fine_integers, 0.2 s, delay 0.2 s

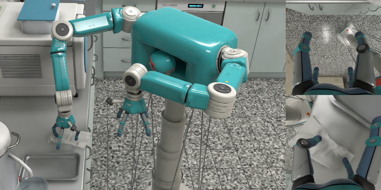R 451 -278 34, 3 3 -100, 48 -88 -1, 79, tips 0 -46 123, 98 0 106, 0 46 123, -98 0 107. L 435 109 325, 0 0 -100, 0 -100 0, 126, tips 0 73 123, 73 0 123, 0 -73 123, -73 0 123. Camera 1285 836 1263, -63 -51 -58, -66 75 5
45138,-27789,3383,-30244,-7800,-620,7884,0,-4622,12321,9842,0,10604,0,4601,12294,-9763,0,10669,43540,10906,32489,-31415,9,26,12610,0,7273,12311,7281,0,12308,0,-7281,12308,-7281,0,12308

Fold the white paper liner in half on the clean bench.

45433,-27608,1054,-30170,-7760,-775,7943,0,-4640,12320,9835,0,10612,0,4637,12296,-9847,0,10583,43487,10900,32509,-31414,9,10,12610,0,7274,12311,7281,0,12307,0,-7281,12307,-7281,0,12307
